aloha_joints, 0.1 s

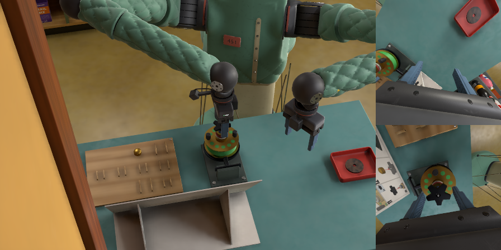R joints 132 30 -115 116 -58 75 146, 623 -25 155, 0 0 -100, -95 -30 0, 68. L joints 127 48 -109 110 116 -91 20, 689 213 203, 0 0 -100, 61 79 0, 75. Torso joints 455. Camera 1808 104 1514, -65 -13 -75, -16 99 -4
[2.219, 0.833, -1.895, 1.918, 2.019, -1.586, 0.357, 0.69, 2.300, 0.527, -1.999, 2.016, -1.014, 1.312, 2.541, 0.62, 0.455]

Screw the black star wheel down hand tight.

[2.219, 0.833, -1.894, 1.918, 2.019, -1.586, 0.357, 0.69, 2.258, 0.541, -1.950, 2.015, -1.042, 1.349, 2.292, 0.62, 0.455]
